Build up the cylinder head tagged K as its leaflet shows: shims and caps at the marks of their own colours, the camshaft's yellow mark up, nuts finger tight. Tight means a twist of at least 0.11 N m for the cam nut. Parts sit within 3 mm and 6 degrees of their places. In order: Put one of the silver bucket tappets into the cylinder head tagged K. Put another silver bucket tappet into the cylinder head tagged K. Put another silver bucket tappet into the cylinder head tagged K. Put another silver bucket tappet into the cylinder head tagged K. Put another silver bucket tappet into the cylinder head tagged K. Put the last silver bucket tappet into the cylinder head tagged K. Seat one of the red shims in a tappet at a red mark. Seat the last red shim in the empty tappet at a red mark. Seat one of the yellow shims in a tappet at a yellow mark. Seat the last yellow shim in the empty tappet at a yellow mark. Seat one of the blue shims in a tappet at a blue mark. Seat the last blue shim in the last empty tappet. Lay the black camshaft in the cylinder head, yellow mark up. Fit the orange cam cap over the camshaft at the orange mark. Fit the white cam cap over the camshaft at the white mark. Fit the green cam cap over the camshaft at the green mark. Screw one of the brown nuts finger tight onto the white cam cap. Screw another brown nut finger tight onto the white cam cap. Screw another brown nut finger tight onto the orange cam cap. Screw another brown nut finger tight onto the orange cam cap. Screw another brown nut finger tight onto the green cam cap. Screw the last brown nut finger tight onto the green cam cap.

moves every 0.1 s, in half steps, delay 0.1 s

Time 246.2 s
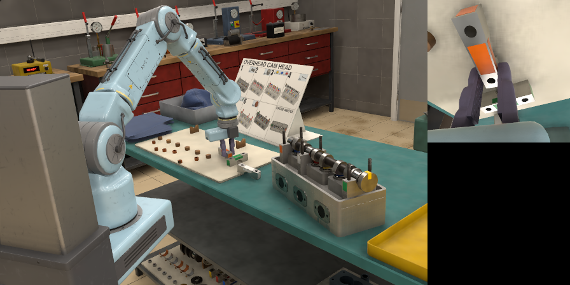C518 R500625598500600500592500539017e458515559

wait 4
R500490500
R498476499
R498458499
R501446498
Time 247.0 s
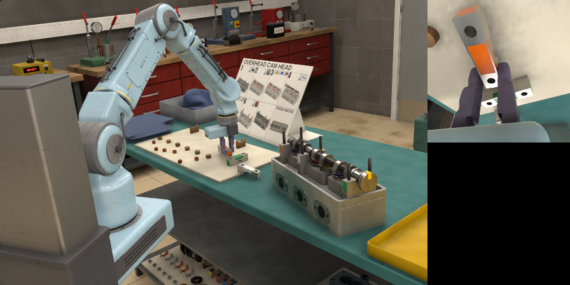C518 R499620598501600500592499540017e457512558

R506440492500496503500
R513438485499488502500
R521444478500480500500e511464462
R522454474500472500500
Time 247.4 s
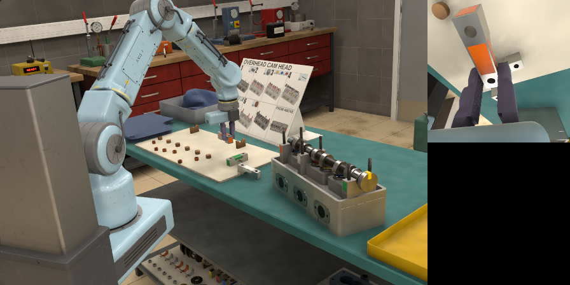C518 R502607595500600500588500547017e457504551

R527462470500470500500
R530462467500468500500
R529462465500468500500
R530462467500470500500
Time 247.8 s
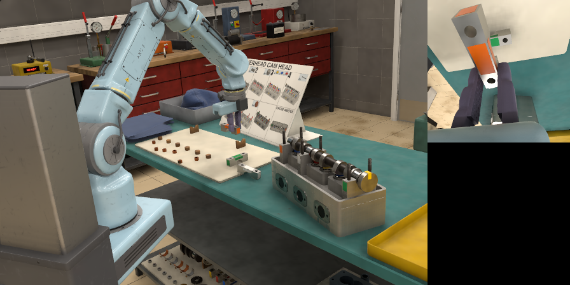C518 R508599588500600500574500567017e461499543

R528462469500470500500
R530462467500468500500
R530462467500468500500
R530464467500470500500
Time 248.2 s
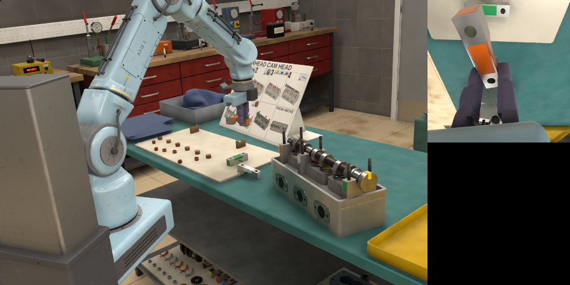C518 R514591581500600501557500582017e464495536

R529464465500470500500
R531466463500468500500
R532468464500468500500
R533472463500468500500
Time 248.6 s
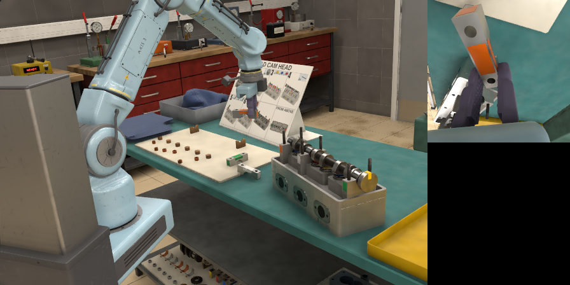C518 R521583573500600501535499594017e467491528

R533476463498470499500
R536480462498470499500
R535486464500468500500
R536490462500468500500
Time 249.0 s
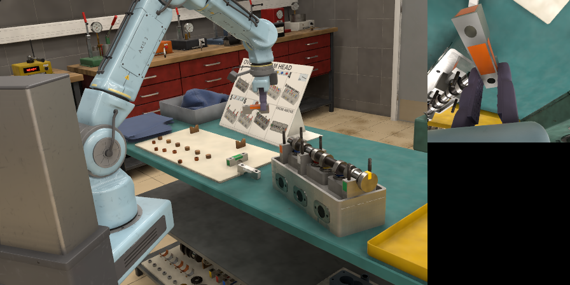C518 R529579565500600500512500599017e470490522

R536494462500470500500
R536500462500470500500
R539502462500470500500
R540502461500470500500
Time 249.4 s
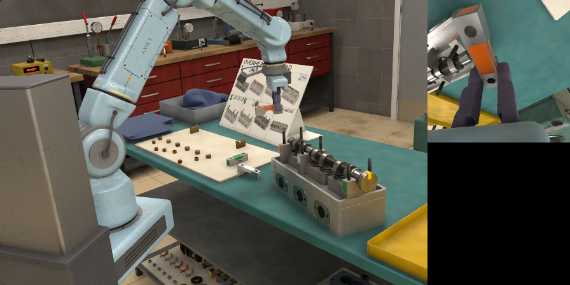C518 R537579557500600500489500599017e475491517

R540504461500470500500
R538506464500472500500
R532514467500478500500
R526522472500486500500
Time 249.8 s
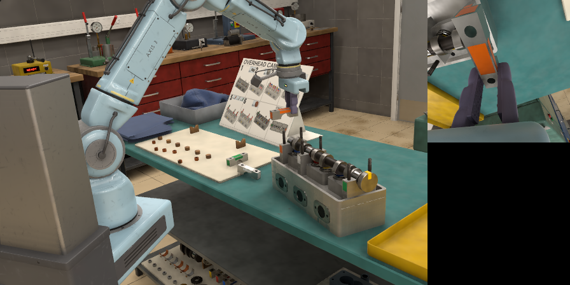C518 R545580549500600500469500595017e481493513

R517526483
R509522489
R505512494
hold
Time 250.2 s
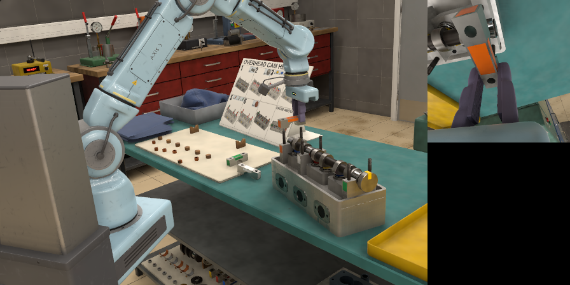C518 R548585546500600500466500594017e484495512

R500500500
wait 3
R499500502
R499502502
R500506500
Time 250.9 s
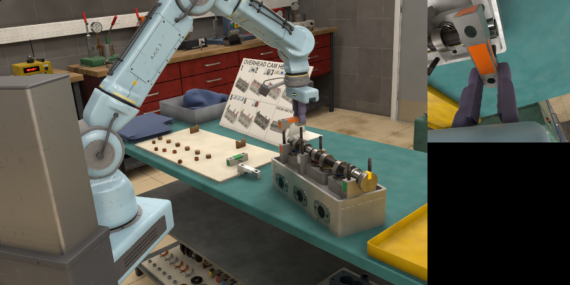C518 R548585546500600500467500594017e484495513

R500508500498498499500
R500508500
R500508500
R500510500
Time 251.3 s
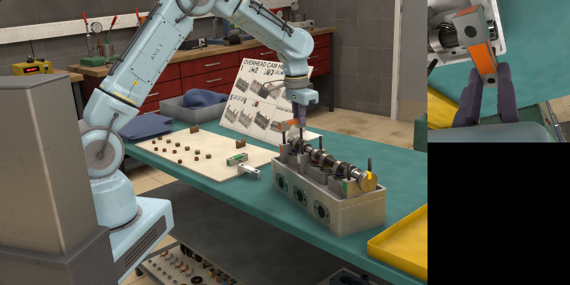C518 R548587546501600500466501594017e484496513

R500510500
R500510500
R500510500
R500510500
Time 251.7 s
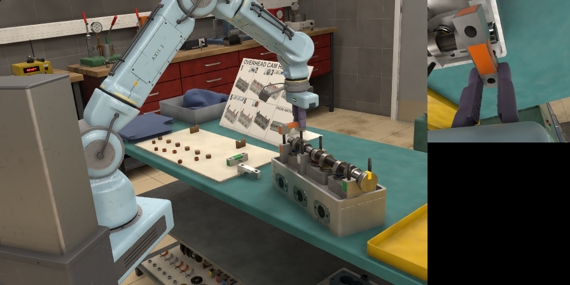C518 R548589546501600500466500594017e485497514

R500510500
R500508500
R500508500
R500510500
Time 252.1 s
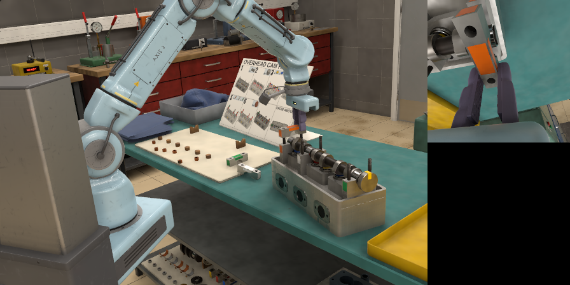C518 R548591546501600500466500594017e486497514

R500510500
R498510499
R498508499
R500508500
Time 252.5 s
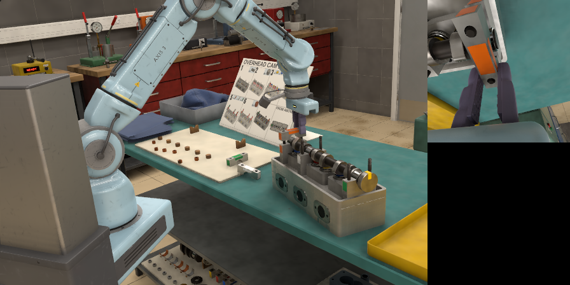C518 R548594546501600500466501594017e486498514

R500510500
R500510500
R500508500
R500504500
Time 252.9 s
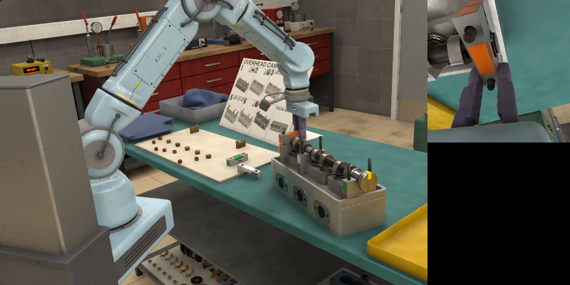C518 R548596546501600500466501594017e487499515

R500504500
hold
hold
hold
R500500500500500500514
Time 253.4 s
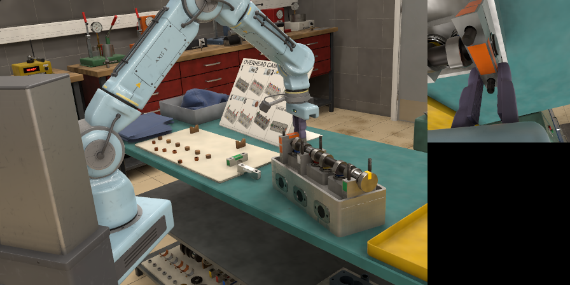C518 R548596546501600500466500594017e487499515

R500500500500500500505
hold
hold
hold
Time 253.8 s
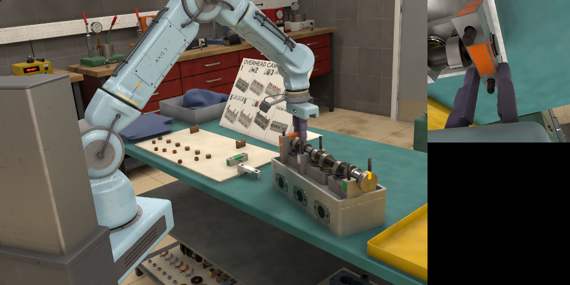C518 R548596546501600500466501594023e487499515

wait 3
R500488500
R499474502
R500456500
R499448502500502500503e484480484
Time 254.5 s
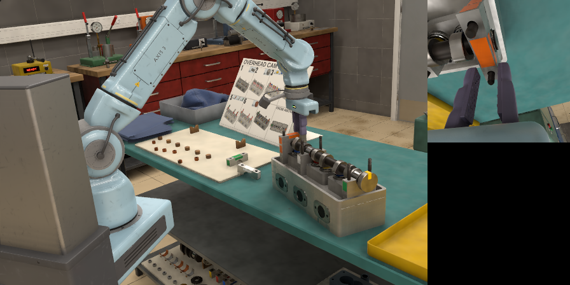C518 R547591546501600500466500594023e486497514

R488446505502508501500
R473454514502516501500
R460472524500524503500
R451492527501530506500
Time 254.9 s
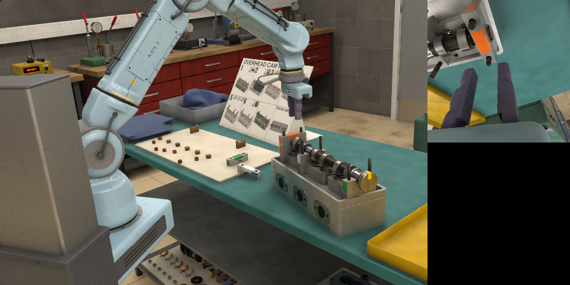C518 R542581549500600500477499597026e480492513

R447504529502532507500
R443508531501534506500
R445508529501534506500
R445510529501534506500
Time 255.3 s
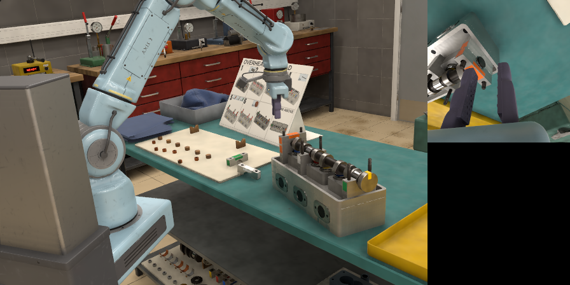C518 R530583555496600502502498600026e473490517

R452516523501534506500
R458522520502534504500
R469530516502534504500
R475536511502534507500
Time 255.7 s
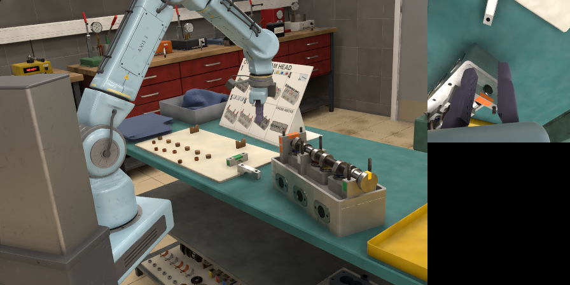C518 R521587560493600504528498596026e470489520

R483544504502532507500
R489550501501534506500
R494554498502534504500
R501558493502534504500
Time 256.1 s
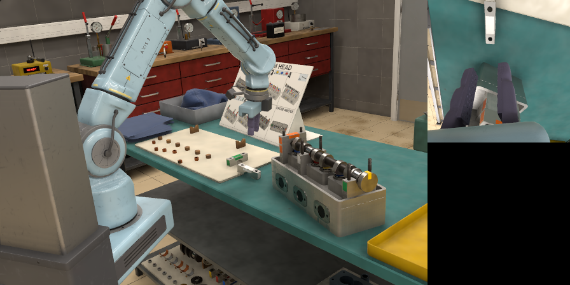C518 R518598560490599508552498586026e472492524

R503560490501532506500
R504560493501528506500
R504560493500516503500
R504556493500506500500
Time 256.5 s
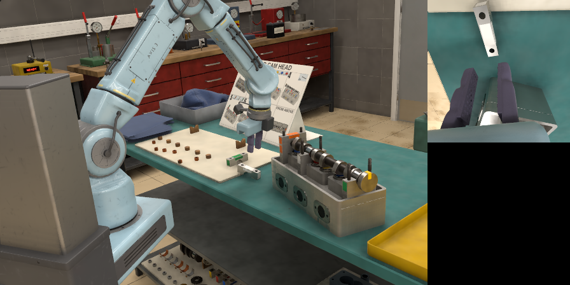C518 R519611558489599510568500574026e479499527

R503544497
R501530498
R501516498
hold
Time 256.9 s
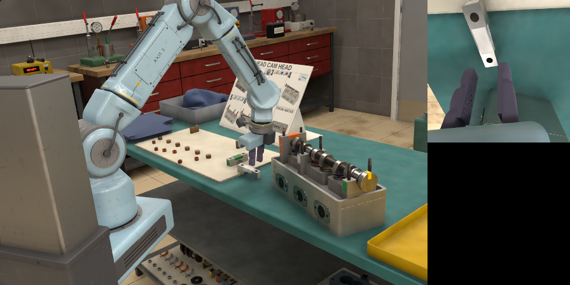C518 R520618558489599510568500573026e482503529

hold
R498506499
R497512500
R496520502502500501500
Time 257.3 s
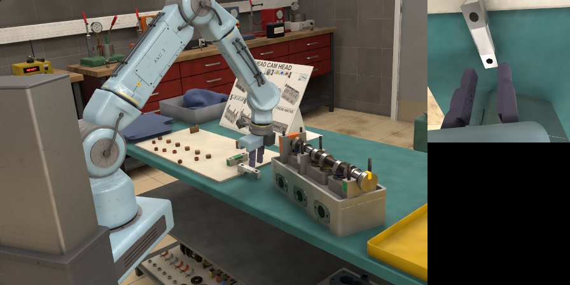C518 R519620558489599510568500573026e483503529

R496524502
R496528502
R495526503
R494522501
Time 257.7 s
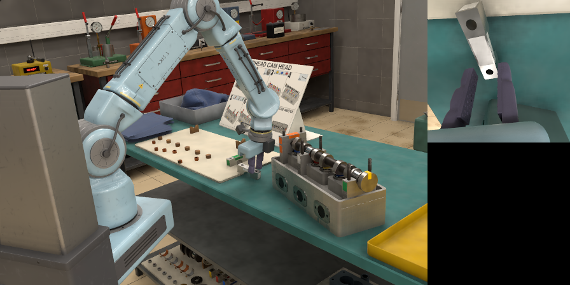C518 R518625558489599511568500573026e486507530

R496514499
R497508500
R500502500500502500500
R500500500
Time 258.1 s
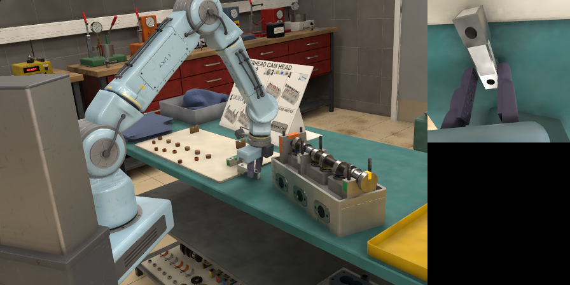C518 R518627558489599511568500573026e486508531

R500500500500500500474
hold
hold
hold
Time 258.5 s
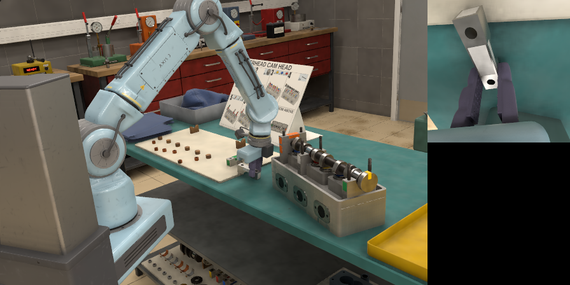C518 R518627558489599511568500573018e486508531

hold
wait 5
R500490500
R500476500
R498462499
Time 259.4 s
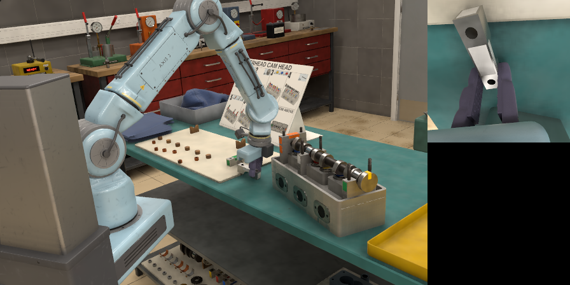C518 R518626558489599511568500573017e485506530

R501450498500498500500
R501438498498490499500
R503430500500482497500e469460475
R504424498501476496500
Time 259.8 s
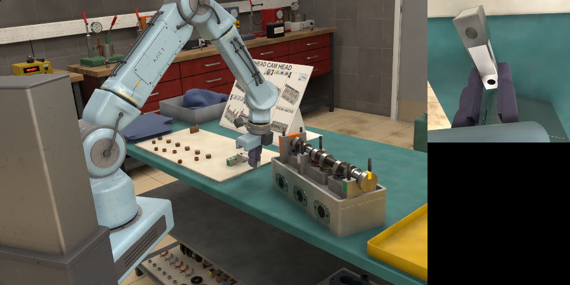C518 R518614558489599510564499577017e479498527

R505424497498472496500
R503424497498470496500
R505424497498470496500
R509426492498470496500
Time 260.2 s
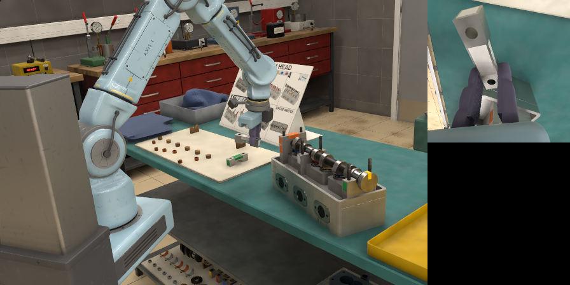C518 R519597557491599507547498588017e472491521

R513432490498470496500
R517444486499470494500
R522454479499470494500
R530462473498470496500
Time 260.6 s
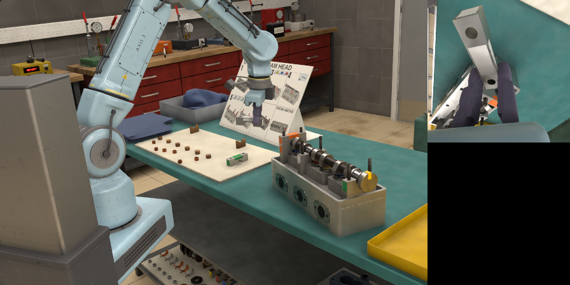C518 R522584555493600505525497597017e468486515

R538472467498470496500
R547482461498470496500
R553490455501470496500
R554498451501470496500
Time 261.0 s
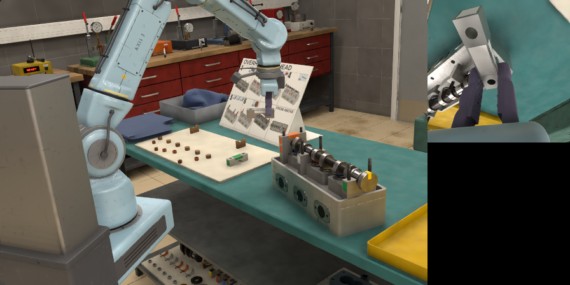C518 R531578547495600502502498600017e472487511

R556500448499470494500
R558500449498472496500
R560502449498472496500
R556508451499472494500
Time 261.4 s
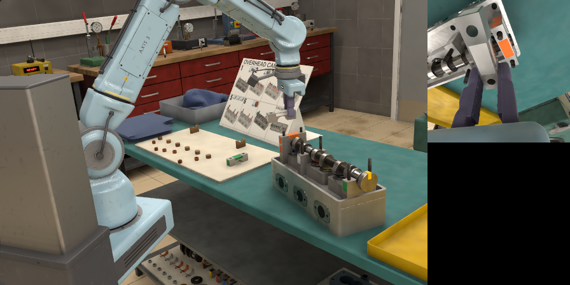C518 R542578537498600501482498598017e477489507

R549512453499474494500
R539522459498484496500
R532528467
R521524478
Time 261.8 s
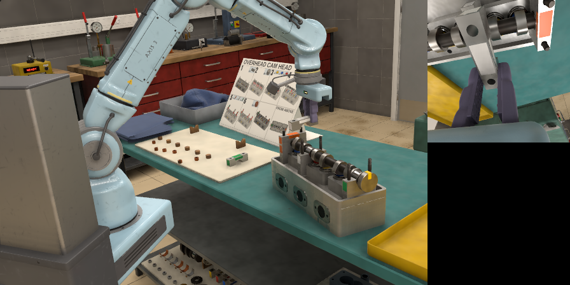C518 R553582526501600500465500594017e485493503

R513518485
R505510491
hold
R500500500
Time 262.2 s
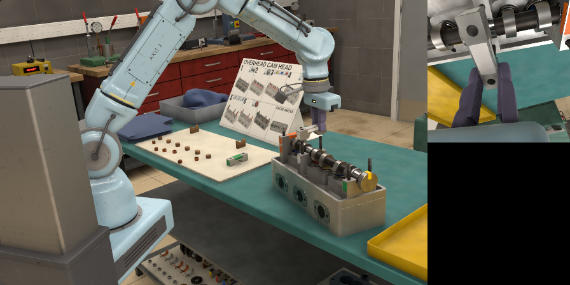C518 R556585523501600500465500594017e487494502

hold
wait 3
R500500500500500503500
R498502499498500506500
R498502499496502507500
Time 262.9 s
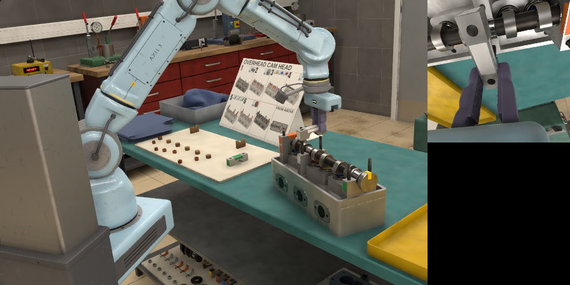C518 R556585523499600500465500594017e488495502

R499502502496502507500
R499504502498500509500
R500506500
R501508498
